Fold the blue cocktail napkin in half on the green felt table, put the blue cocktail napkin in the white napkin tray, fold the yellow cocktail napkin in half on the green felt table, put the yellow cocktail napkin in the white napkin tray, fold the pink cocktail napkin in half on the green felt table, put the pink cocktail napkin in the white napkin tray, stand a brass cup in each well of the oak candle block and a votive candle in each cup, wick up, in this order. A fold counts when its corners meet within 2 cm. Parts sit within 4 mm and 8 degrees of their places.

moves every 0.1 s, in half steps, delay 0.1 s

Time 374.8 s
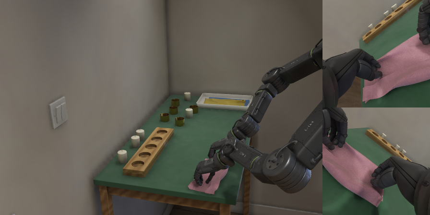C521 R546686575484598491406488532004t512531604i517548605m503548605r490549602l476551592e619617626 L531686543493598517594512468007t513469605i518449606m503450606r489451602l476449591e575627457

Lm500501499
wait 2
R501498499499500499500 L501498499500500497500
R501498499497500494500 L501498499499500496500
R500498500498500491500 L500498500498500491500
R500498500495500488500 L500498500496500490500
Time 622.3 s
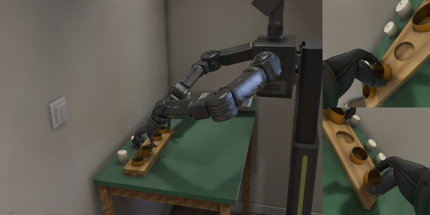C521 R492677649500600500401500489043t512510604i520566606m505566606r492536547l481535542e560611710 L472675593492597478592498460043t514492605i521437605m505437605r491464547l482465543e546610540

L503504500
L504504502
L504504502501500499500
L503504500
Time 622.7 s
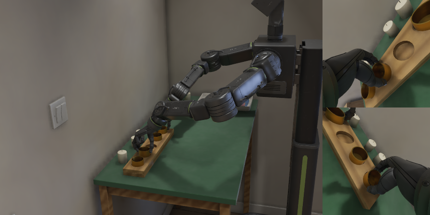C521 R492677649500600500401500489043t512510604i520566606m505566606r492536547l481535542e560611710 L472676593492597478592498460043t514492605i520437605m505437605r491464547l482465543e546610540

L503504500
L503504500503500500500t499483498m500508497
L503504500
L503502500503500500500
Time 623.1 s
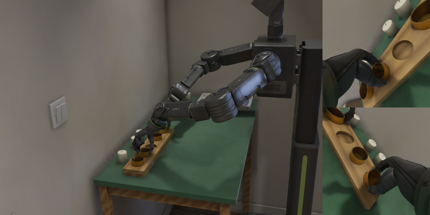C521 R492677649500600500401500489043t512510604i520566606m505566606r492536547l481535542e560611710 L472678593493598479592498460043t513492605i520437605m505437605r491464547l482465543e546611540

L503502500
R501498501
R503498500 L503498500
hold
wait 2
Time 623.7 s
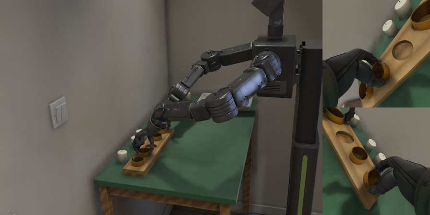C521 R492677649500600500401500489043t512510604i520566606m505566606r492536547l481535542e560611710 L472678593493598480592498460043t512492605i520437605m505437605r491464547l482465543e546611540

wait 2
Rt502515498i500492498 Lt501486499i499508499m500508498
Rt501507499i500497499m500497499 Lt501494500i499503500m500504500
Rt500499500i500501500m500501500 Lt500501500i500499500m500499500
hold
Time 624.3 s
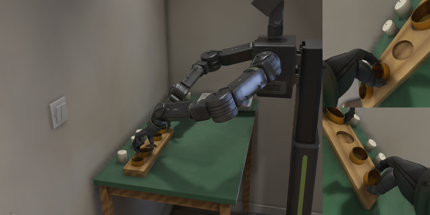C521 R492677649500600500401500489043t512510604i520566605m505566606r492536547l481535542e560611710 L472678593493598480592498460044t513492605i520436605m505436605r491464547l482465543e546611540

Rt500498500i499502500m500502500 Lt500501500i500498500m500498500
Rt500498500i500502500m500502500 Lt500502500i500498500m500498500
R503498503t500496500i500504500m500504500 L503498503t500504500i500496500m500496500
Rt500492500i500509500m500509500r500500503l500499503 Lt500509500i500488500m500488500r500500503l500500502
Rt500492500i500510500m500510500r500499503l501497503 Li500488500m500488500r500501503l500501502
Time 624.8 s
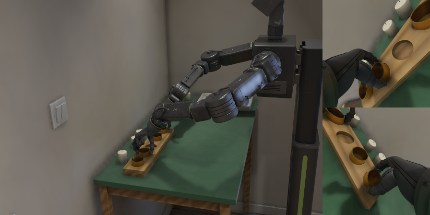C521 R492677649500600500401500489052t512506604i520570606m505571606r492536547l481535542e560611710 L472678593493598480592498460052t512496605i520432606m505432605r491464547l482465543e546611540

Rt500495500r500498506l500499503 Lt500503500r500502506l501502505
Rr500500504l501498503 Ll500501503
Rr500500503l500500504 Lt500498500r500500503
Rr500500502 Lr500500502l500500501
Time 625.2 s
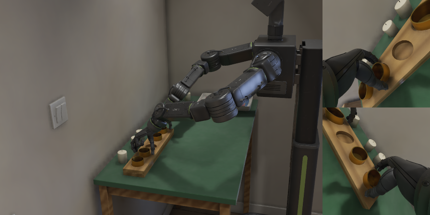C521 R492677649500600500401500489067t512499604i520579606m505579606r492534553l482533547e560611710 L472678593493598480592498460068t512501605i520421606m505421605r491466553l482467547e546611540

Rr500499502 Lr500500502l501500501
Rr500500502l500500501 Ll501500501
Rr500500501 Ll500500501
Ll500500501
Ll500500501
hold
Ll500500501
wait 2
R503482500 L503482500
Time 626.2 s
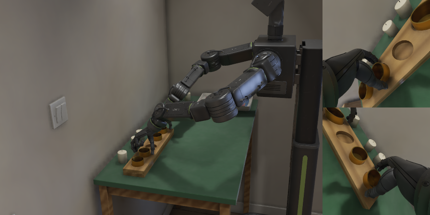C521 R492677649500600500401500489067t512499604i520579606m505579606r492534555l482533550e560611710 L472678593493598480592498460067t512501605i520421606m505421605r491466555l482467550e546611540

R504464502 L501464501l501500500
R504444507 L501444504506500497500
R506434516500502500500 L498434510512500495500
R507442531500504500500 L494440517522498491500
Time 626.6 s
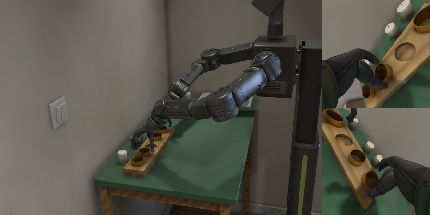C521 R492673649499600500401499489067t512499604i520579606m505579606r492534555l482533550e560609711 L472674593493598481592498460067t512501605i520421606m505421605r491466555l482467550e546609539

R509454546500508500500 L489454524527498491500
R514472566499510499500e513478553 L486472535527498491500
R518482581499512499500e519480562 L483482543521496494500
R520492593500514500500 L484492547513496496500
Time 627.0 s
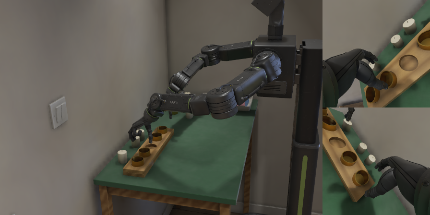C521 R493665656499600500400499493067t512499604i520579606m505579606r492534555l482533550e561604718 L470666597498600494592499460067t512501605i520421606m505421605r491466555l482467550e546607539

R520496599500516500500 L487496550507496499500
R518498600501516499500 L488498549503496500500
R518498600501516499500 L490498548500496500500
R520498601501516499500e537494561 L488498546500496500500
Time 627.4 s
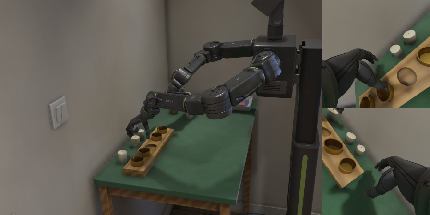C521 R496664671499600500400499501067t512499604i520579606m505579606r492534555l482533550e566603730 L467665605500600500593499463067t512501605i520421606m505421605r491466555l482467550e542609543

R520500601500516500500e539492560 L490496545500496500500
R521500600500516500500e539488557 L490496545501496501500
R521500600500516500500 L492498545500496503500e474510537
R521498600500516500500 L491498544499496501500
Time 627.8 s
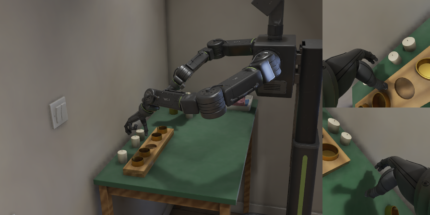C521 R498664687499600500401499510067t512499604i520579606m505579606r492534555l482533550e572601740 L465665612501600500594499465067t512501605i520421606m505421605r491466555l482467550e538611549

R521498600500516500500 L493498542500496500500
R524498600500516500500 L491498541
R524498600500516500500 L491498541
R526500599501516499500 L491498538499498501500
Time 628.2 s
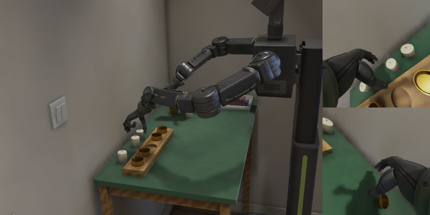C521 R502664704499600500402499519067t512499604i520579606m505579606r492534555l482533550e580600749 L463665619501600500594499467067t512501605i520421606m505421605r491466555l482467550e535612554

R526504596501516499500 L491500538
R526514587501514499500 L493508531
R524524576500512500500 L493514525
R520528560500508500500e528508518 L496516520501500501500
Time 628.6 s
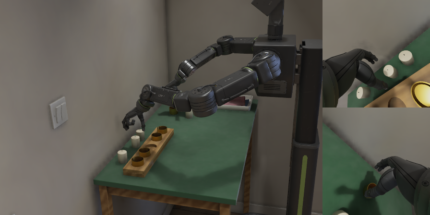C521 R505664720500600500404500528067t512499604i520579606m505579606r492534555l482533550e588601756 L461665625501600499595499468067t512501605i520421606m505421605r491466555l482467550e532613560

R514526544500506500500e518508511 L498514513
R509516527e507502505 L500510508
hold
hold
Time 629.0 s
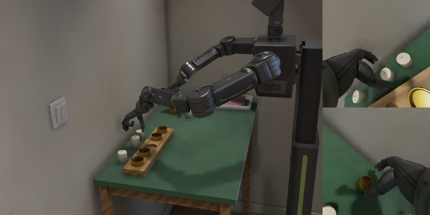C521 R508669728500600500405500532067t512499604i520579606m505579606r492534555l482533550e593602758 L461668628500600500595500467067t512501605i520421606m505421605r491466555l482467550e531615562

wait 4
R501500499 L503498497
hold
hold
L501498499
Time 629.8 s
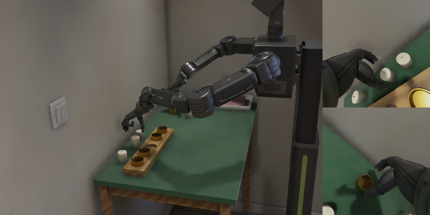C521 R508669729500600500405500532067t512499604i520579606m505579606r492534555l482533550e593602758 L460668628500600500595500468067t512501605i520421606m505421605r491466555l482467550e531615562

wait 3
R501504499 L503504500t500497500i500504500m500504500
R503512497 L501512499
R503522497500502500500 L501520499t500497500
R503532497 L501528499
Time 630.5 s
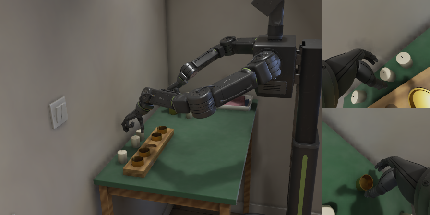C521 R508671728500600500405500532067t512499604i520579606m505579606r492534555l482533550e592602758 L460669628500600500595500468061t513498605i520425605m505424605r491466555l482467550e531615562

R501536499 L501530499t500493500i499503500m500504500r500500499l500500499
R501538499 L503532500t500501500i499500500m500501500r500500501l500501500
R503536500 L503528500t500495500i500503500m500503500r500500499l500500499
R503532500 L503526500t500502500i500499500m501498500r500500501l500500501
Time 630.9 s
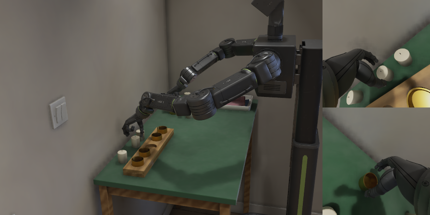C521 R508677728500600500406500533067t512499604i520579606m505579606r492534555l482533550e592605757 L460674628500600500595500468056t513495605i519426606m505427605r491466555l482467550e531617563

R503526500 L503520500
R503520500 L503516500i500498500
Lm500499500
hold
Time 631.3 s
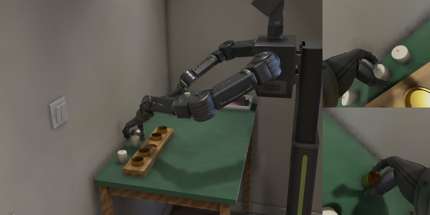C521 R508681728500600500406500533067t512499604i520579606m505579606r492534555l482533550e591608756 L460678628500600500595500467058t513496605i520425606m506425605r491466556l482467550e532619564

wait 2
Rt500505500i500496500m500496500 Lt500497500i500504500m500505500
hold
Rt500505500m500496500 Li500504500m500505500
Rt500505500i500496500m500495500 Lt500498500i500504500m500505500
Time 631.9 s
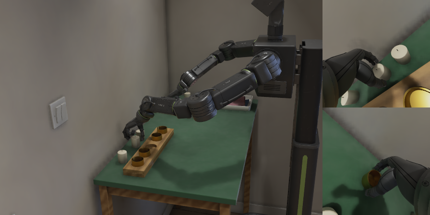C521 R508681728500600500406500533061t512503604i520576606m505577606r492534555l482533550e591608756 L460678628500600500595500468053t513494605i520428606m505429605r491466556l482467550e532619564

Rt500505500i500496500 Lt500498500i500504500m500505500
Rt500505500i500496500m500495500 Lt500498500i500505500m500505500
Rt500504500i500496500m500495500 Lt500497500i500505500m500505500
Rt500504500i500496500m500495500 Li500505500m500505500
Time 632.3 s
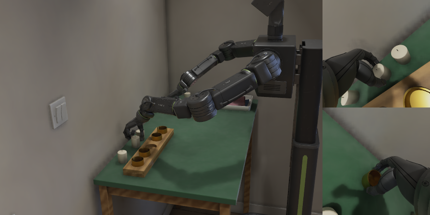C521 R508681728500600500406500533051t512508604i520572606m505572606r492534555l482533550e591608756 L460678628500600500595500468046t513492605i520433606m505434605r491466556l482467550e532619564

Rt500499500i500496500m500494500 Lt500497500i500505500m500505500
Ri500496500m500494500 Lt500496500i500506500m500505500
Ri500495500m500499499 Lt500496500i500506500m500506500
Ri500495500 Lt500500499i500503500m500501500
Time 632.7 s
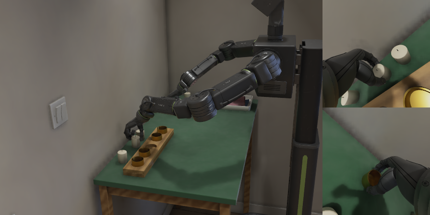C521 R508681728500600500406500533046t512508604i520567606m505566606r492534555l482533550e591608756 L460678628500600500595500468037t513489605i520439606m505440606r491466556l482467550e532619564

Ri500497500 Lt500493499i500502499m500502499r500500499l500500499
Rt500507500m500495499 Lt501487498i500504499m500504498r500500497l500500498
Rt501513499i499495499m500493499r500500498l501500498 Lt501482497i499506498m500507497l501500498
Rt501517498i499492498m500491498 Lt501484497i499507498l501500498
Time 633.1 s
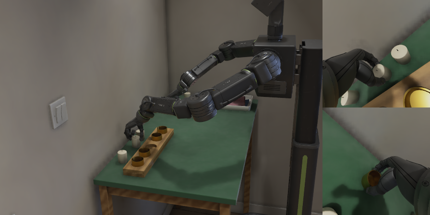C521 R508681728500600500406500533045t512507604i520565606m505566605r492534555l482533550e591608756 L460678628500600500595500468035t513488604i520440605m506441605r491466555l482467549e532619564

Rr500500498 Lt501484497i499509498m499509497r500500498l501499498
Rt501516498i499491498m500491498r500500498l500500498 Lr500500498
Rr500500498 Lr500500498l500500498
Rr500500498l500500498
Lr500500498l500500498
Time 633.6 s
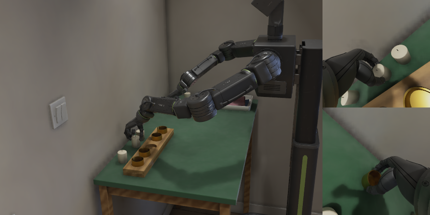C521 R508681728500600500406500533042t513509604i520564605m505565605r492534551l482533546e591608756 L460678628500600500595500468033t513487604i520441605m505442605r492466551l482467546e532619564

Rt500516498r499500498l501501498
hold
Rr500500498l500501498 Lr500499498l500499498
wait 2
R501488499r500501499l500501499 L501484499e496488501
R503476500 L501468499r500499499l500499500
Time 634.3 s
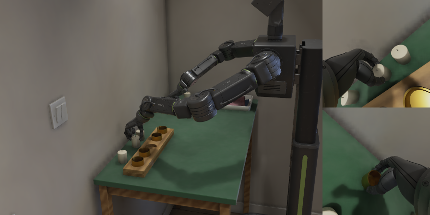C521 R508681728500600500406500533042t512509604i520564605m505565605r492534549l482534543e591608756 L460678628500600500595500468033t513487604i520441605m505442605r492465548l482465543e532619564

R503454500 L503446500
R503438497 L504432499
R500428489500496500500i500492499r499501499e501462507 L509426492500502500500
R500426476500492500500e494460503 L513432482500504500500
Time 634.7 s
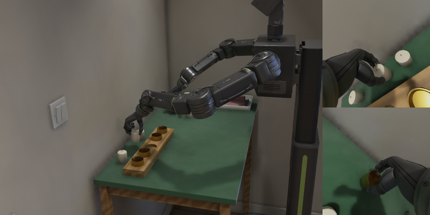C521 R508674728500600500406500533042t512509604i520564605m505565605r492535548l482535543e592606757 L460670628500600500595500468033t513487604i520441605m505442605r492465547l482465543e531616563

R497436462500488500500 L520446471500506500500
R496448452500486500500 L523462466501506499500
R496464452499486499500 L523476466501506499500
R499474460499488499500 L518484472
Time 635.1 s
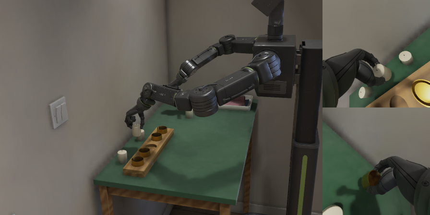C521 R507665722500600500404500527042t512509604i521564605m505565605r491536547l482535543e591600758 L463662623500600500594500465033t513487604i520441605m505442605r492465547l482465543e533612557

R500484476500492500500 L513490482500504500500
hold
hold
hold
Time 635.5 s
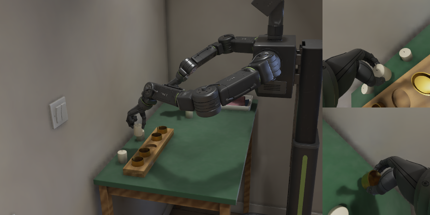C521 R507662718500600500403500522042t512509604i521564605m505565605r491536547l482535543e589599757 L465660620500600500593500463033t513487604i520441605m505442605r492465547l482465543e535611553

hold
B500504500
B500515500
B500530500
B500542500
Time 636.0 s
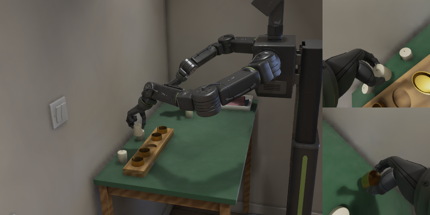C521 R506662717500600499403500522042t512509604i521564605m505565605r491536547l482535543e588599754 L464660619500600500593500463033t513487604i520441605m505442605r492465547l482465543e534611551

B500548501
B500548501
B500542500
B500531500
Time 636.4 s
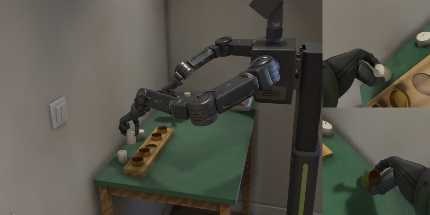C521 R499662696500600500402500522042t512509604i521564605m505565605r491536547l482535543e582599736 L457661598500600501593500463033t513487604i520441605m505442605r492465547l482465543e528611532

B500515500
Rt502516498i498492499m500491498
L505496509
hold
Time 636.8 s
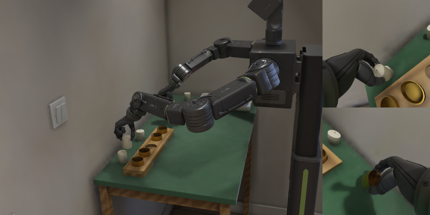C521 R496662689500600500402500522042t512509604i521564605m505565605r491536547l482535543e580599729 L455660591500600501593500463033t513487604i520441605m505442605r492465547l482465543e525611525

hold
hold
hold
hold
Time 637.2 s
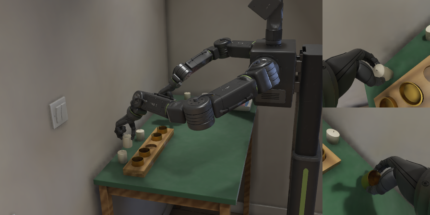C521 R497662690500600500402500522043t513509604i520564605m505564605r491536547l482535543e579599728 L455660592500600500593500463033t513487604i520441605m505442605r492465547l482465543e525611525

hold
hold
hold
hold
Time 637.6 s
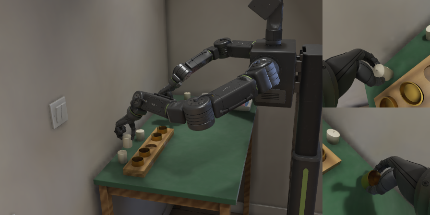C521 R497662690500600500402500522043t513509604i520564605m505564605r491536547l482535543e579599728 L455660592500600500593500463033t513487604i520441605m505442605r492465547l482465543e525611525

R499498484500496500500 L504498496
R497498470500492500500t500516498 L506498492i498509498m501508498r500499499
R492498447500486500500 L508498485500502500500
R489498432500482500500 L509498481
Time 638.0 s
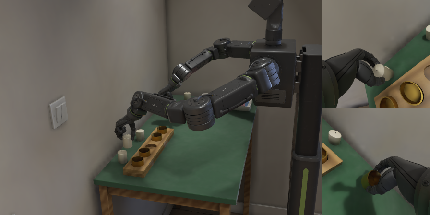C521 R496662688500600500402500520043t513509604i520564605m505564605r491536547l482535543e578599728 L455660591500600500593500463033t513487604i520441605m505442605r492464547l482465543e526611524

R485498419500480500500 L509498478500502500500
R484496414500478500500e456504461 L511498476500502500500
R484496414499478501500e452498457 L512498478
R485496413499478501500 L512498478500504500500
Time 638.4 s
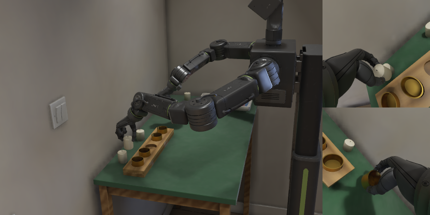C521 R494662676501600500400500510042t513509604i520564605m505564605r491536547l482535543e572600723 L456660588500600500592500462033t513487604i519441605m506442606r492464547l482465543e527610522

R485498413499480501500 L514498479
R485498413500480500500 L512496478500504500500
R484500414500480500500 L514496479
R484500414500480500500t499516498 L514498479500504500500
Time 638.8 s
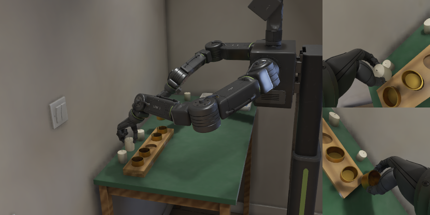C521 R490662661500600500400500498042t513509604i520564605m505564605r491536547l482535543e565600716 L458660584500600500592500460033t513487604i519441605m506442606r492464547l482465543e530610518

R484498414499480501500 L515498481
R484498414499482501500e461504440 L515498481500504500500
R484498414500482503500e463500439 L515498481500504500500
R484500414500482503500 L515498481500504500500
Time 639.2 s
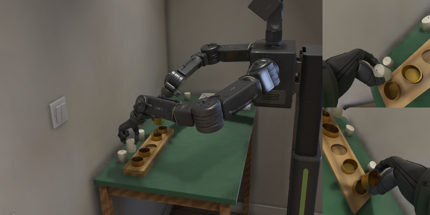C521 R487663647501600500401501487042t512509604i520563605m505564605r491536547l482535543e559602707 L459660581500600500591500458033t513487604i519441605m506442606r492464547l482465543e532609515

R484500414500482503500 L516498482500504500500
R484500414500484500500 L516496482500504500500
R484500414500484500500 L518498484500506500500
R485500416500484500500 L518498484
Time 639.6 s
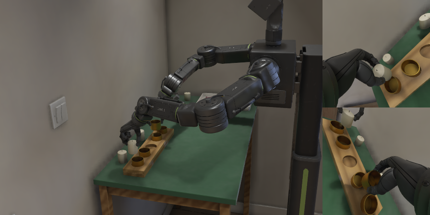C521 R484663633500600500403500477042t511509604i520563605m505564605r491536547l482535543e553602696 L462661578500600501590500456033t513487604i519441605m506442606r492464547l482465543e534608513

R485504416499484501500 L518498484500506500500
R484506417500486503500t502516498i500493499 L518500484
R485516427501488501500e488532424 L518504487500504497500
R488526440501490501500e494544432 L515508489500504497500
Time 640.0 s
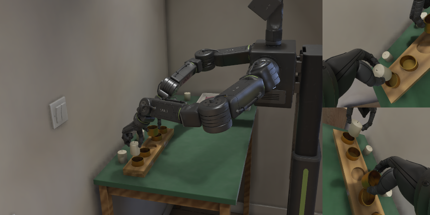C521 R480664619500600500405501468042t511509604i520563605m505564605r491536547l482535543e549604684 L464661575500600501589500454033t513487604i519441605m506442606r492464547l482465543e537607510

R493536463501494501500e502556449 L510510493
R499540482e507556466 L506512497499502499500
R502536496501500501500e509548481 L506510500
R504528502e508536488 L504508502
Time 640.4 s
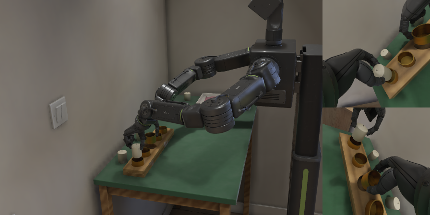C521 R478669611500600501407501464042t512509604i521563605m505564605r491536547l482535543e549612676 L465663573501600501588499452033t513487604i519441605m506442606r492464547l482465543e538606509

Re506524492
hold
hold
hold
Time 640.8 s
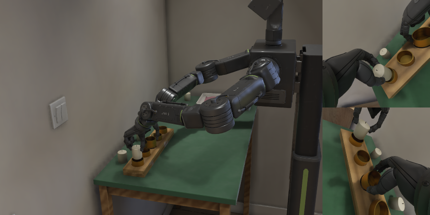C521 R478673611500600502407501464042t512509604i521563605m505564605r491536547l482535543e550617674 L466664573502600500588499452033t513487604i519441605m506442606r492464547l482465543e538607509

hold
Lm499509497
hold
R503498503 L504496504
hold
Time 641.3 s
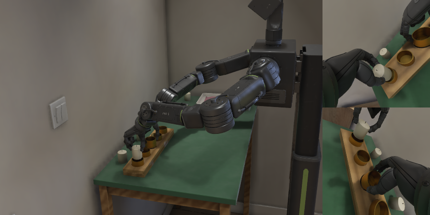C521 R478673611500600502407501464042t512509604i521563605m505564605r491536547l482535543e550617674 L466664573502600500588499452033t513487604i519441605m505442605r492464547l482465543e538607509

hold
L504498502
hold
R504496502
hold
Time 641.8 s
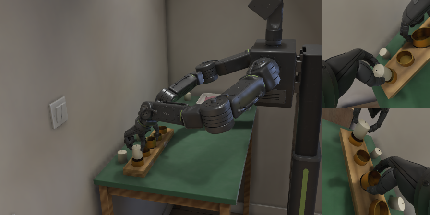C521 R478673611500600502407501464042t512509604i521563605m505564605r491536547l482535543e550617675 L466664573502600500588499452033t513487604i519441605m505442605r492464547l482465543e538607509

hold
R504498502
R506500500
R506502500
R504504499
R503504500
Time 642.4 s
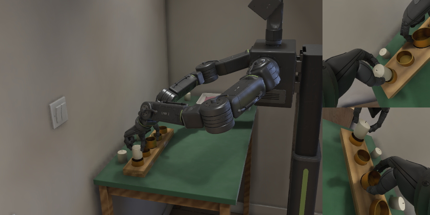C521 R479674611500600502407501464042t512509604i521563605m505564605r491536547l482535543e550617675 L466664573502600500588499452033t513487604i519441605m505442605r492464547l482465543e538607509

R503506500
R503504503
R503504503
R503504503
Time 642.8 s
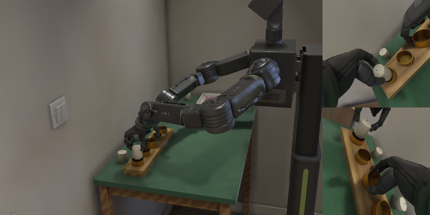C521 R479675611500600502407501464042t512509604i521563605m505564605r491536547l482535543e550618674 L466664573502600500588499452033t513487604i519441605m505442605r492464547l482465543e538607509

R504504502
R504504502t502517498i498493499
R504504502
R504506502
